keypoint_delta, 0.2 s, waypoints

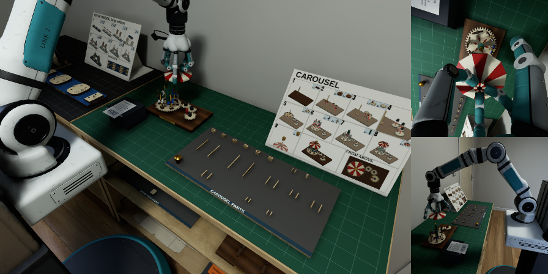R -108 436 932, -5 100 0, 96 5 27, 17, tips 0 -16 132, 89 -29 145, 10 13 133, -9 13 132, -88 -29 145. Base. Camera 644, 1 65 76, 100 -1 0

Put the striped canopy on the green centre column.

R501500499514501503485500495t500507495i500500500m496493494r504495496l500500500 B500500500
